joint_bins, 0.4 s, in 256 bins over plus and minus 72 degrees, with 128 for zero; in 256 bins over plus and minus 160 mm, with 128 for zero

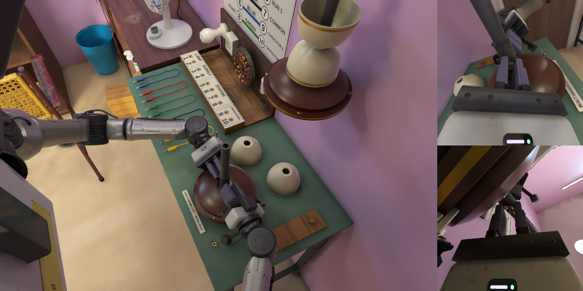R joints 36 21 -59 87 122 -39 124, 481 72 111, 0 100 -8, -89 3 46, 18. L joints 22 35 -35 89 131 -63 58, 481 131 108, 0 -100 -1, -85 0 -52, 12. Torso joints 325. Base. Camera 308 -250 866, 23 52 -83, 90 -43 -2

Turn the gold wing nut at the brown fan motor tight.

123 125 136 128 117 123 84 42 128 128 128 128 128 128 128 72 128 128 128 128
